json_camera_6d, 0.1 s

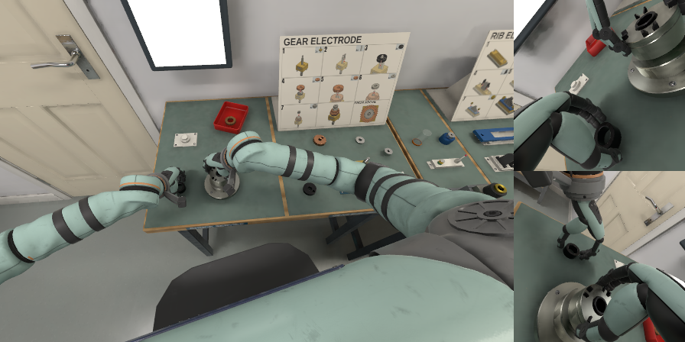R -111 12 619, -2 51 86, -84 -48 26, 51, tips 12 9 105, 20 71 106, 5 73 105. L -240 48 651, -2 49 87, -2 87 -49, 40, tips 13 -13 104, 20 -66 105, 6 -66 105. Base. Head -17 56. Camera 1425, 2 -51 -86
{"right": {"position": [-0.111, 0.012, 0.619], "rotation": [-0.544, 0.718, -0.435, -0.839, -0.479, 0.260], "gripper": 0.051, "thumb": [0.012, 0.009, 0.105], "index": [0.020, 0.071, 0.106], "middle": [0.005, 0.073, 0.105]}, "left": {"position": [-0.240, 0.048, 0.651], "rotation": [1.000, 0.028, 0.009, -0.020, 0.873, -0.487], "gripper": 0.040, "thumb": [0.013, -0.013, 0.104], "index": [0.020, -0.066, 0.105], "middle": [0.006, -0.066, 0.105]}, "base": [0.000, 0.000, 0.000], "head": [-0.300, 0.978]}

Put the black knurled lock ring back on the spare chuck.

{"right": {"position": [-0.111, 0.014, 0.621], "rotation": [-0.543, 0.719, -0.435, -0.839, -0.477, 0.259], "gripper": 0.036, "thumb": [0.014, 0.026, 0.102], "index": [0.019, 0.062, 0.105], "middle": [0.005, 0.066, 0.105]}, "left": {"position": [-0.240, 0.049, 0.651], "rotation": [1.000, 0.028, 0.009, -0.020, 0.873, -0.487], "gripper": 0.032, "thumb": [0.013, -0.017, 0.104], "index": [0.020, -0.061, 0.105], "middle": [0.006, -0.061, 0.105]}, "base": [0.000, 0.000, 0.000], "head": [-0.298, 0.978]}
